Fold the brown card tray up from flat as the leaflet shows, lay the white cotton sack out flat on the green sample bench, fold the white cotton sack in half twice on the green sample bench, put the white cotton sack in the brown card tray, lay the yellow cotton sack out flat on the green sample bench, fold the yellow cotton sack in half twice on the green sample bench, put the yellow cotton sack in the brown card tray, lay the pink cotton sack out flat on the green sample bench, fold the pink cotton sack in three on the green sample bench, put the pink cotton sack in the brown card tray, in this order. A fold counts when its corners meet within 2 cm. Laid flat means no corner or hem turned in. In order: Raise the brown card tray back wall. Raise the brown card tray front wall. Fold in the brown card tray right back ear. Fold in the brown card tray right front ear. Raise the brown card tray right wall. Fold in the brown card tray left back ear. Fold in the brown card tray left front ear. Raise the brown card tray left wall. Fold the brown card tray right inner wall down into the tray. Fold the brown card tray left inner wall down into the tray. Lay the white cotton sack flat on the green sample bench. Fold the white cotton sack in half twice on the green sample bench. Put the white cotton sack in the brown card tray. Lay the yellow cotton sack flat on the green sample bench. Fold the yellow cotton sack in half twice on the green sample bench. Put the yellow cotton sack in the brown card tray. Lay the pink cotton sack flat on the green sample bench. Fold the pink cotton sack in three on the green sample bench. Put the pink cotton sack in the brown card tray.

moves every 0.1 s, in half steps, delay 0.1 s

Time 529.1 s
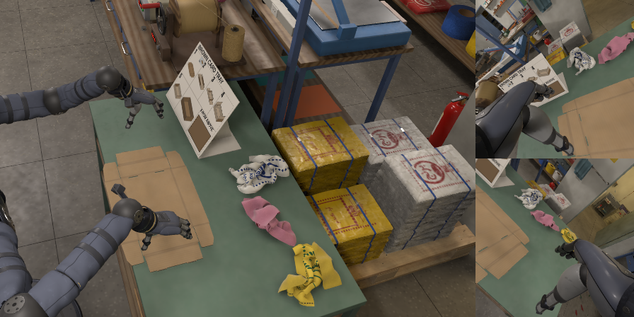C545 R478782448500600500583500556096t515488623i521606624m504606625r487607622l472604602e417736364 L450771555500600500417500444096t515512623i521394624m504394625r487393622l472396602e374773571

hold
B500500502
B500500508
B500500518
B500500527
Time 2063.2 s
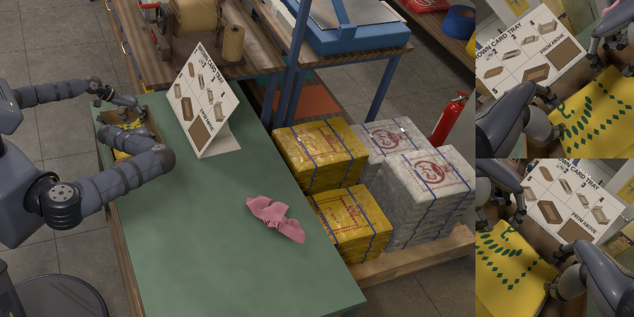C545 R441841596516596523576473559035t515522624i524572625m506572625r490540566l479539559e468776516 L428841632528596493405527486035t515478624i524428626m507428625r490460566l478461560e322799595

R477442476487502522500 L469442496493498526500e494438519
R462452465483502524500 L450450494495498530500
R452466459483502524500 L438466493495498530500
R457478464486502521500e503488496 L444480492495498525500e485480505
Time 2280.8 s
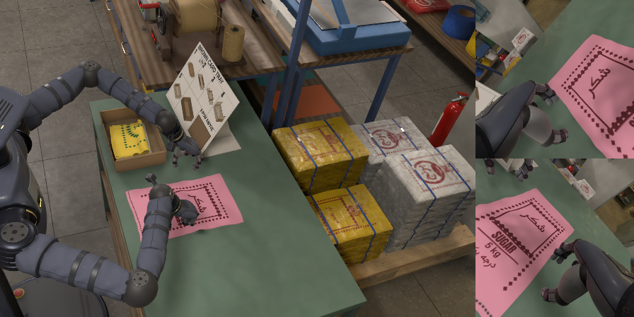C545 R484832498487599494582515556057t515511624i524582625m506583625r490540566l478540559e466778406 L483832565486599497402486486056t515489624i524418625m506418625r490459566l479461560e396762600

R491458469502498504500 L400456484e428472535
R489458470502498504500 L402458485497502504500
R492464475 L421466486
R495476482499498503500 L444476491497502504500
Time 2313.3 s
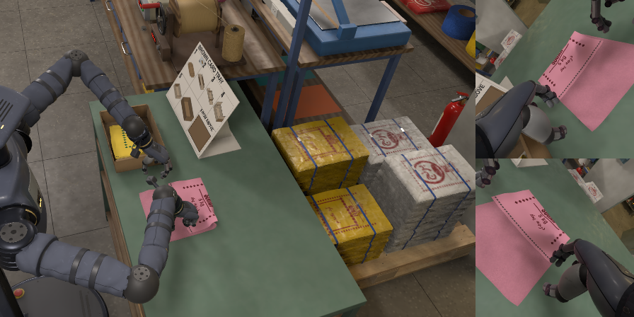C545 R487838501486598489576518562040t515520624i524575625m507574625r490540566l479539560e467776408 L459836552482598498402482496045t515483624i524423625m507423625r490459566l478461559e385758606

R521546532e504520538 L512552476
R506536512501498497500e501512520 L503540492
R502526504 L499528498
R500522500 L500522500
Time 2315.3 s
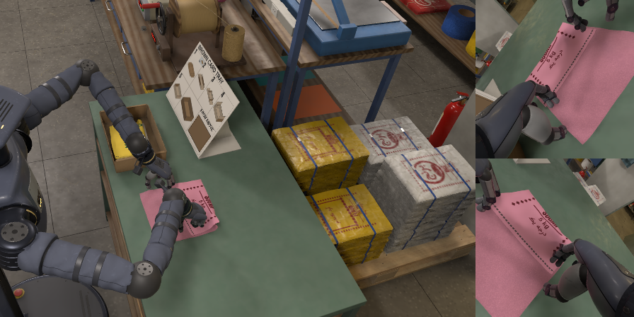C545 R492842503488599489575517564040t515520624i523575626m507575625r490540566l479539560e468780413 L461847548483598500402483498044t515483624i524423625m507424625r490459566l478461559e393764602

R456456457504508503500e491472446 L474438520496492497500
R443450446505510502500 L464430530496490497500
R445456449504510500500 L465436529496490497500e444470522
R459468463503508501500 L475454522497492499500
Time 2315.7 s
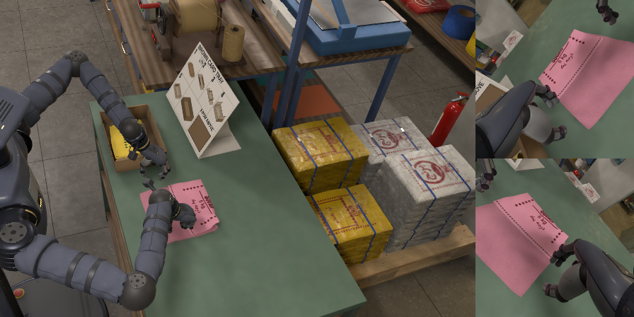C545 R482832493487599493579515560040t515520624i523574625m507574626r490540566l479539560e465775402 L455833553485599496401485492044t515483624i524423625m507424625r490459566l478461559e384759607

R481484480 L488478511498496501500
hold
hold
hold
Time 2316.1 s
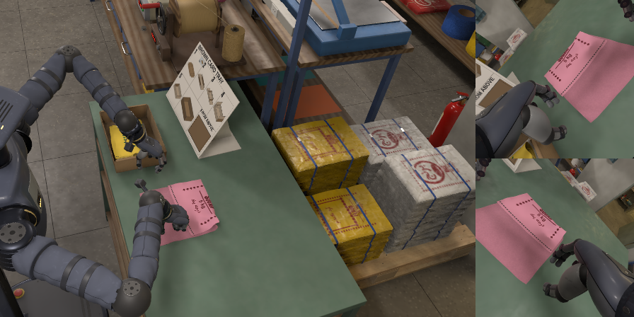C545 R478829490486599494580514558040t515520624i523574625m507574626r490540566l479539560e463773397 L453829555485599495402485490044t515483624i524423625m507424625r490459566l478461559e378756609

R489504510500490500500 L514502502500510500500
R481508523500478500500 L531506504502522499500
R472514537498466501500 L551514508502534499500
R465518547497456499500 L564518508503544501500
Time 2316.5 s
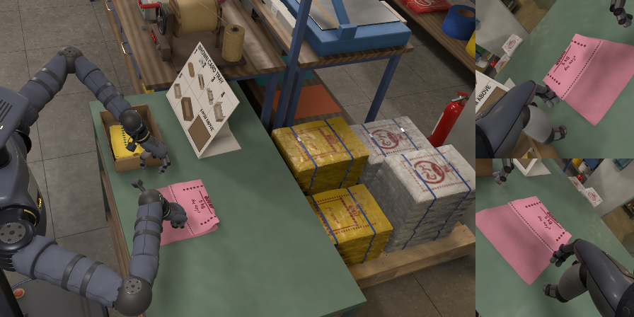C545 R475830493487599493573515567040t515520624i523574625m507574626r490540566l479539560e464774398 L458830556485599497401485501044t515483624i524423625m507424625r490459566l478461559e380756608

R463520550497452499500 L570518509503548501500
R460518550497452499500 L569518508503548501500
R460516550497452499500 L567518508504548498500e552526474
R458518550497454499500 L564518508504546498500e550526470
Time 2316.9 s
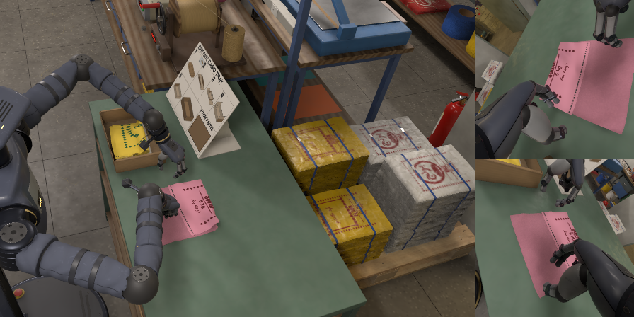C545 R467834504491599486545516588040t515520624i523574625m507574626r490540566l479539560e467776407 L473834558483599504408483535044t515483624i524423625m507424625r490459566l478461559e390760603

R459522561499466498500e509508563 L555520506502534499500
R457524574500480500500e508508577 L541524501502522499500
R455524584500490500500 L529526499
R456528585 L520528499
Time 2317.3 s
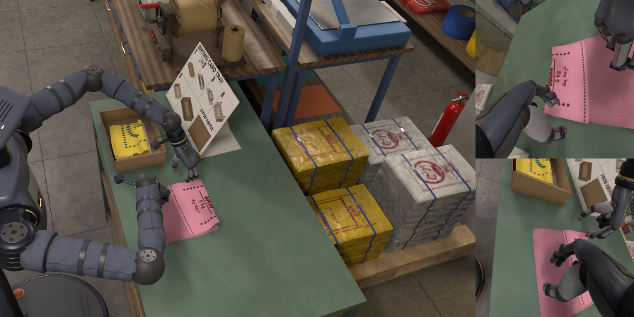C545 R459839518495598483524517595040t515520624i523574625m507574626r490540566l479539560e469777422 L484839558485598509418482554044t515483624i524423625m507424625r490459566l478461559e400765597

R467528566 L515526499
R477528543 L510528497500502500500
R489528519 L504528498
R498528505 L502526499
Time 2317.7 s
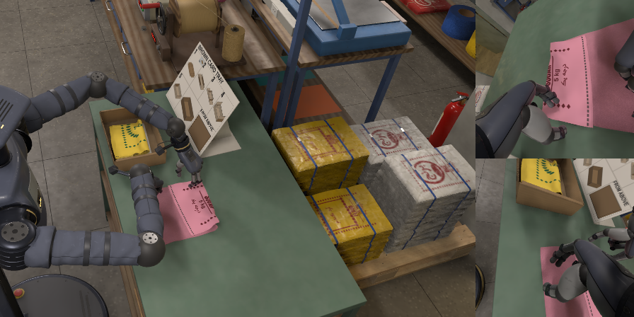C545 R452845531495598483524518596040t515520624i523574625m507574626r490540566l479539560e468782438 L487845558485598509418482555044t515483624i524423625m507424625r490459566l478461559e404770594

R500522500 L500522500
R500514500 L500516500
R500506500
L502502499
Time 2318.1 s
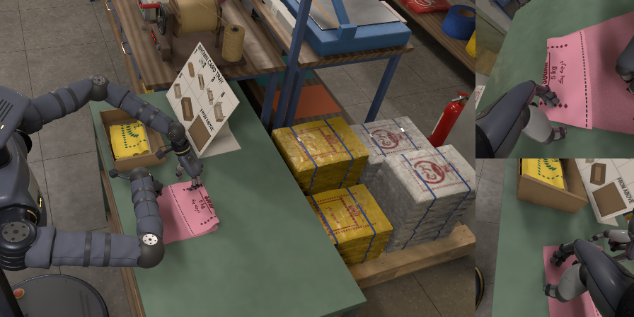C545 R452850532496598483524517596040t515520624i523574625m507574625r490540566l479539560e467785439 L487849558485598509418483555044t515483624i524423625m507424625r490459566l478461559e404773594

L504500503
L506500504
L509500504
L511500503
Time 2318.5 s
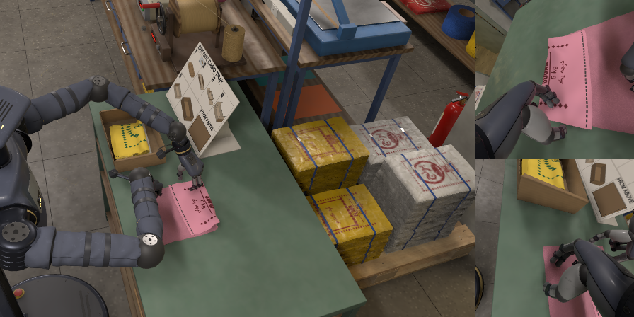C545 R452850531496599483524517596040t515520624i523574625m507574625r490540566l479539560e467785439 L488849559485598509418483555044t515483624i524424625m507424625r490459566l478461559e405773593

L508500503
L508500503
Ri501501501 L505496502m499499500
L502490499
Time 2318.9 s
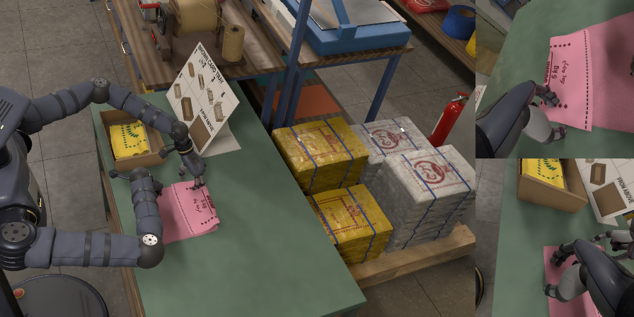C545 R452850531496599483524517596040t515520624i523574625m507574625r490540566l479539560e467785438 L490849559485598509418483555044t515483624i524424625m507424625r490459566l478461559e406774592

Rm499501500 L500478500
R499500498 L498468501
R501492497i500501500 L490464503
R502480495 L482464505
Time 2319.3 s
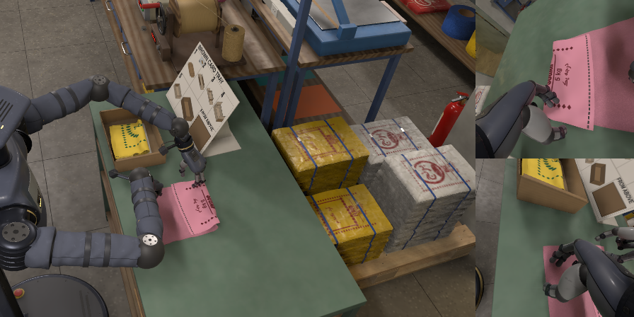C545 R452849531496599483524517596040t515520624i524574626m506575626r490540566l479539560e467785438 L489844559485598510418483555045t515483624i524423625m506423625r490459566l478461559e405772593

R506468486m501499500e506476486 L472464507e474472524
R511462474e508470471 L463464507e468468525
R524464450e508476444 L454470506
R539468426e506478419 L450476503500500500500
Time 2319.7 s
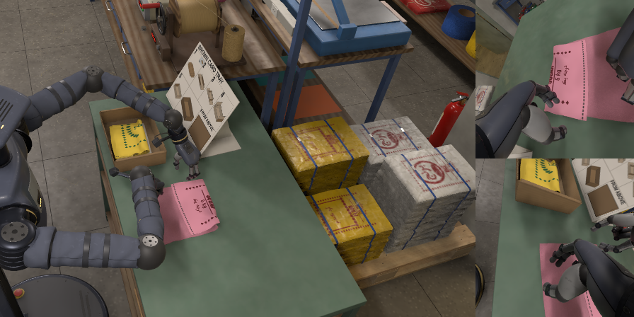C545 R454843527496599483524517596040t515520624i524575626m507574625r490540566l479539560e468781435 L483836561486599510418483555045t515483624i524423625m506423625r490459566l478461559e400766597

R545472412e500478408 L449478501
R546472409e494480404 L448478500500498500500
R543474417501506502500e489482412 L449480497500492500500
R541476427501516502500 L451486496498484501500
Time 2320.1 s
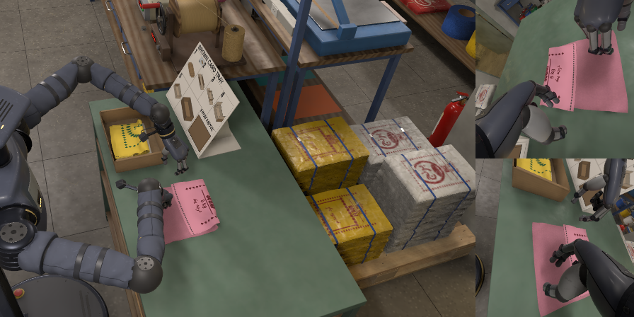C545 R464836508496599484524517595040t515519624i524575626m507574625r490540566l479539560e468776415 L471832561486599510417483554045t515483624i524423625m506423625r490459566l478461559e390762604

R537480445501530502500 L457490490496472502500
R531486460501542502500 L464494487496460500500
R528488468501546502500 L468496485497454499500
R529488469501548502500 L467496483497452499500
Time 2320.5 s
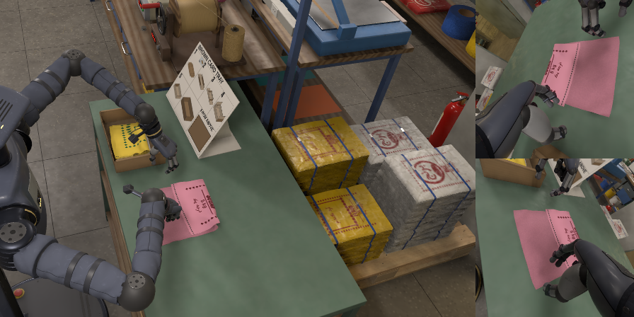C545 R470833498491599487543516589040t515520624i524575626m507574625r490540566l479539560e465774402 L463830559485599505409484537045t515483624i524423625m506423625r490459566l478461559e383758607

R529486469501548502500 L466496481496450502500
R527486470503546501500 L469496482496452500500e495488498
R523490475503538501500e495488485 L475498486497462499500
R516494483500528500500e498490492 L481498489498472501500e500498500
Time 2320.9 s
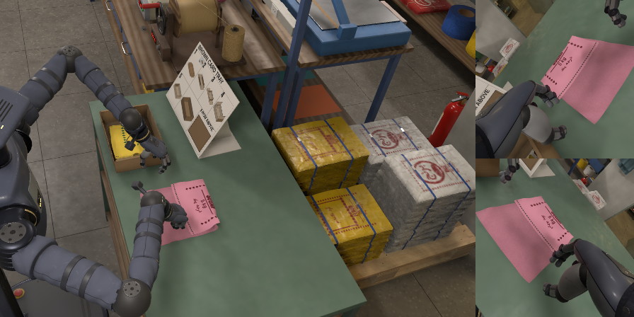C545 R477830490486599493574515566040t515520624i524575626m507574625r490540566l479539560e463774397 L456829555486599496401486499045t515483624i524423625m506423625r490459566l478461559e379756608

R509496491500514500500 L489498497498484501500e500498500
R502500499500504500500
hold
hold
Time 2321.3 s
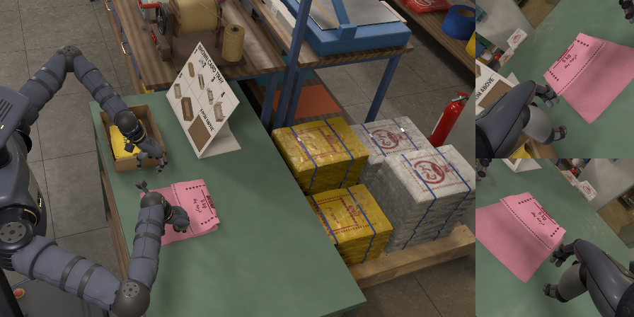C545 R479829489485599495580515558040t515520624i524575626m507574625r490540566l479539560e463773395 L453829554486599494402485490045t515483624i524423625m506423625r490459566l478461559e379755608

R514510513500502496500t500496500i500503500m500504500 L518510495503496496500t500505500i500496500m501496500
R529524530504504491500t500492500i500507500m500508500 L541524493504492491500t500506500i500494500m501495500
R547538548507508487500 L565540491506488486500i500495500
R559548558509510482500 L580548489506484481500m500498500
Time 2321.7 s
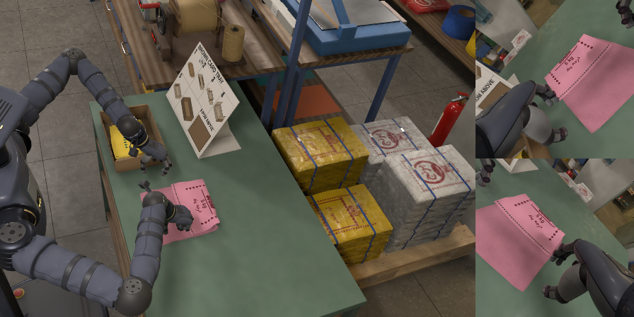C545 R483832493489599497582510557050t515514624i524579626m507580626r490540566l479539560e464774399 L460832553490599496402490485053t515487624i524419625m507419625r490459566l478461559e383756607

R558552556509508482500 L575550489506484481500
R546550546508506485500e508530546 L561550491505488484500
R525546528503504489500 L535548493503492489500
R507542510502502495500 L512544496e519522488
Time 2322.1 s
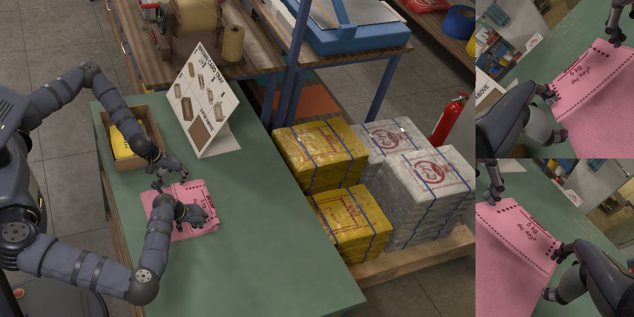C545 R494842504500600502585499553055t515512624i524582626m507582626r490540566l479539560e467781409 L474842551501600499403501476056t515489624i524418625m507418625r490459566l478461559e396765600

R500536500 L500534500e510518493
R499526498 L498524501e504516498
L498514501e500512500
R500502500 Le500500500
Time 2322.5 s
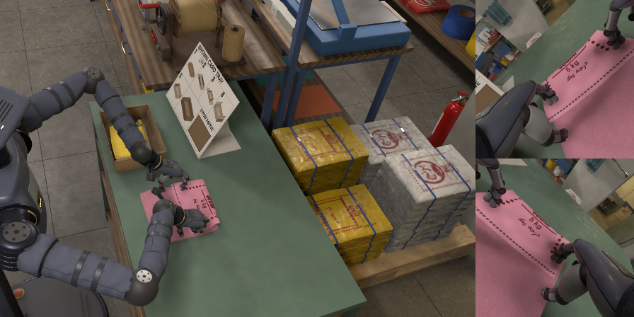C545 R495850505502600503586497552055t515512624i524582626m507582626r490540566l479539560e466786411 L475850551503600500403503474056t515489624i524418625m507418625r490459566l478461559e398769599

hold
hold
R500500500
R500504500 L500504500
R500506500 L500508500
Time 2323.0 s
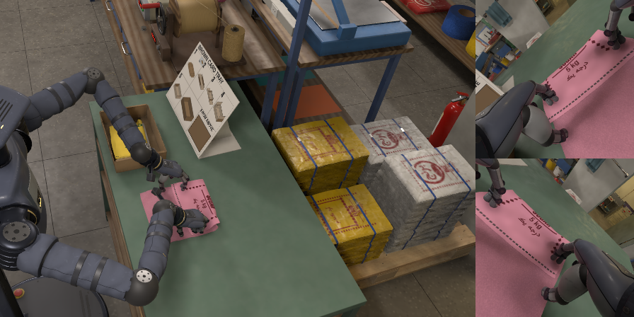C545 R495850505502600503585497552055t515512624i524582626m507582626r490540566l479539560e466786411 L475850551504600499403503474056t515489624i524418625m507418625r490459566l478461559e398769599

R500508500 L500510500
R500510500 L500512500
R500512500
Rm499501500
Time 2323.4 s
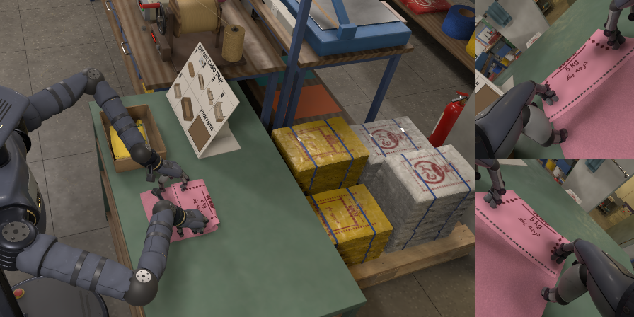C545 R495851505502600503585497552055t515512624i524582626m507582625r490540566l479539560e466786411 L475851551504600499403503474056t514489624i524418625m507418625r490459566l478461559e399770598

Rt501499500 Lm500499500
hold
Lt502500501
hold
Rt501504501i500496500m500496500 Lt501496500i500504500m500504500
R504510503t501505501i500495500m500495500 L504512503t501495500i500505500m500505500
R506512504t501505500i500495499 L506510504i500505500
R509512504i500494500m501495500 L509510504t501495500i500505500m500505500
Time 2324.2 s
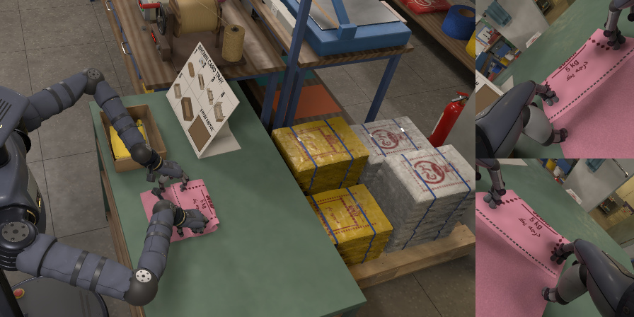C545 R495850505502600503585497552052t514512625i524579626m506580625r490540566l479539560e466786412 L475851551503600499403503474052t514487624i524421625m506420625r490459566l478461559e399770598

R510512502i500494500m501495500 L510510506i500505500m500505500
R510510502t500505500m500495500 L510510506t501496500i500505500m500504500
R508510503i500494500m500495500 L509510504t500495500i500505500m500504500
R509510504t500505500i500494500m500495500 L509510504i500505500m500504500
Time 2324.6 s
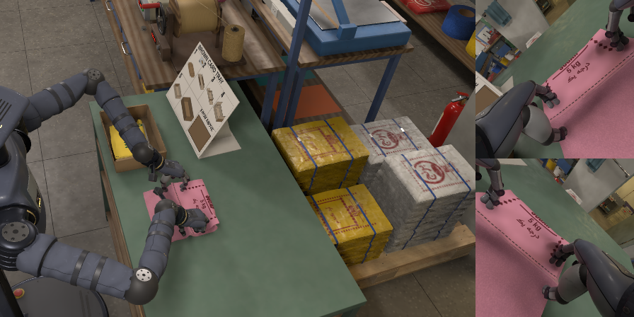C545 R496851506502600503585497552043t515515624i524572626m507574625r490540566l479539560e466786412 L477851552503600499403503474043t515485624i524427625m506426625r490459566l478461559e399770598

R511510503t500505500i500494500m500495500 L509510504t500495500i500505500m500504500
R510512502t501505500i500494500m500495500 L509510504t501495500i500505500m500504501
R508512503t500505500i500494500m500495500 L509510504t501495500i500505500m500504501
R508512503t500505500i500494500m500496500 L509510504t501495500i500505500m500504500
